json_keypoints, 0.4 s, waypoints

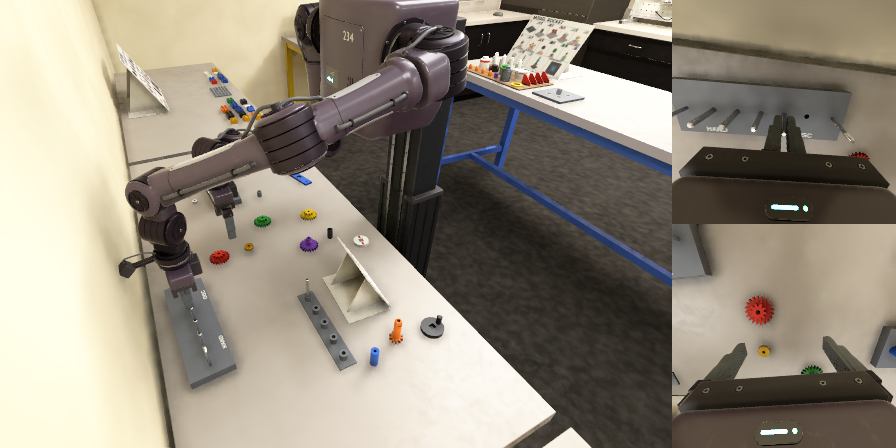R 425 -129 81, 0 0 -100, 0 -100 0, 110. L 576 84 56, 0 0 -100, 0 -100 0, 7. Base. Camera 574 739 699, -40 -69 -60, -87 50 0
{"right": {"points": [424.8, -129.2, 201.4, 424.6, -64.3, 81.4, 424.6, -194.3, 81.5]}, "left": {"points": [575.3, 84.1, 176.5, 575.7, 70.4, 56.5, 575.8, 97.1, 56.4]}, "base": [0.0, 0.0, 0.000]}

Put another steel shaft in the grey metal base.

{"right": {"points": [424.7, -128.7, 201.5, 424.4, -64.0, 81.4, 424.4, -194.0, 81.7]}, "left": {"points": [575.4, 84.6, 171.0, 575.6, 74.4, 51.1, 575.7, 94.4, 51.0]}}
